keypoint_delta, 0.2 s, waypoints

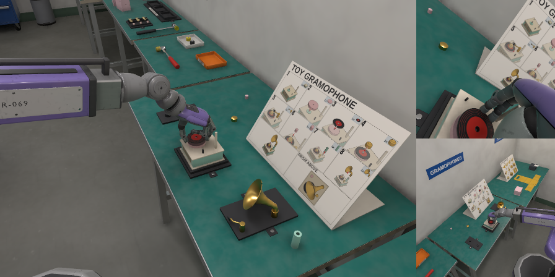R -38 605 776, 0 100 -1, 97 0 25, 51, tips 16 13 122, 24 81 123, 6 77 123, -8 31 77, -18 32 68. Base. Camera 692, 0 62 79, 100 1 0

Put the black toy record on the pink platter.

R499503500505500501496500499t500502500i499499500m500499500r500500500l500500500 B500500500
